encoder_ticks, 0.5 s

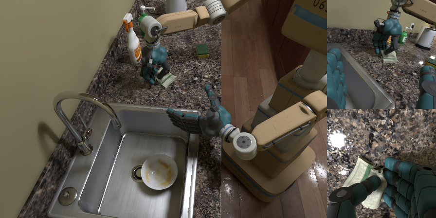R joints 31 36 66 -147 99 -140, 566 -478 917, 1 -1 -100, 71 -71 1, 6, tips 0 -15 178, 43 17 183, 14 17 183, -14 17 183, -43 17 183. L joints 48 -4 27 91 -74 -5, 595 -168 989, 0 -99 -11, -97 -2 23, 156, tips 0 97 180, 43 -93 183, 14 -93 183, -14 -93 183, -43 -93 183. Torso joints 636. Camera 974 258 1650, -32 -56 -77, -81 58 -8
2403,2455,2802,374,3175,460,6,0,-15,178,43,17,183,14,17,183,-14,17,183,-43,17,183,2588,1999,2353,3085,1206,1993,156,0,97,180,43,-93,183,14,-93,183,-14,-93,183,-43,-93,183,636

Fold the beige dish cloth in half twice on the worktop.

2410,2439,2770,354,3153,504,28,0,-32,181,43,26,184,14,27,184,-14,27,184,-43,26,184,2589,1999,2351,3085,1206,1993,156,0,97,180,43,-93,183,14,-93,183,-14,-93,183,-43,-93,183,636
